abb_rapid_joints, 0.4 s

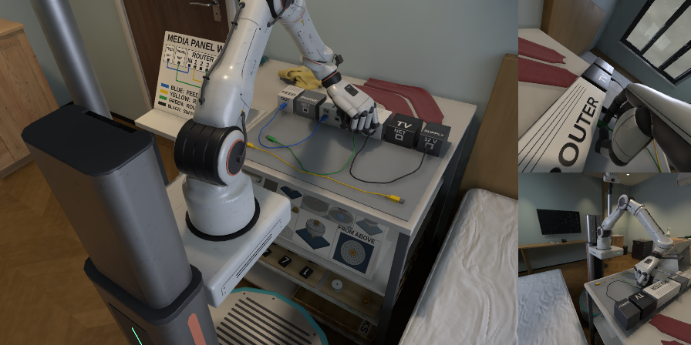R joints -8 45 92 -67 73 112, 658 -68 31, 1 -7 -100, -6 -100 7, 0, tips 24 50 154, 26 80 157, 9 64 89, -14 61 80, -31 60 72. Torso joints 545. Base. Camera -373 -469 797, 59 48 -65, 58 -81 -8
MoveAbsJ [-8.1,45.1,92.0,-67.0,72.6,111.6], vmax, fine, tool0;
g_MoveTo 0.3;
Set_thumb [24.0,50.4,154.4];
Set_index [25.8,80.2,156.6];
Set_middle [9.4,63.8,89.3];
Set_ring [-14.2,61.0,79.7];
Set_little [-31.3,59.7,72.3];
Set_torso [545.1];
Set_base [0.0,0.0,0.0];

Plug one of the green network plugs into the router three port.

MoveAbsJ [-8.0,45.4,91.1,-66.9,72.9,111.1], vmax, fine, tool0;
g_MoveTo 0.0;
Set_thumb [25.4,59.1,151.2];
Set_index [27.8,70.3,151.6];
Set_middle [9.4,63.8,89.7];
Set_ring [-14.6,60.9,80.0];
Set_little [-30.4,59.1,73.0];
